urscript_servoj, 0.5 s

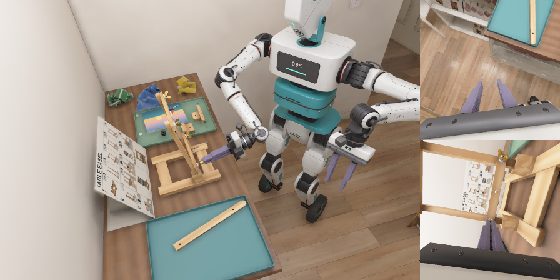R joints 88 0 -120 79 23 -98 -148, 651 -95 128, 86 -47 -22, -21 8 -98, 3. L joints 117 70 -104 103 94 -86 30, 490 381 208, 26 -1 -97, -4 -100 0, 42. Torso joints 383. Base. Camera 1194 553 1042, -48 -54 -69, -69 72 -9
servoj([1.5295, 0.0042, -2.0985, 1.3822, 0.4057, -1.7138, -2.5889]) # right
rq_move(250) # right
servoj([2.0399, 1.2214, -1.8214, 1.7955, 1.6341, -1.4960, 0.5214]) # left
rq_move(172) # left
set_torso([0.383])
set_base([0.000, 0.000, 0.0000])

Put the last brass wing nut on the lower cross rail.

servoj([1.5254, 0.0028, -2.1004, 1.3652, 0.4032, -1.7000, -2.5921]) # right
rq_move(247) # right
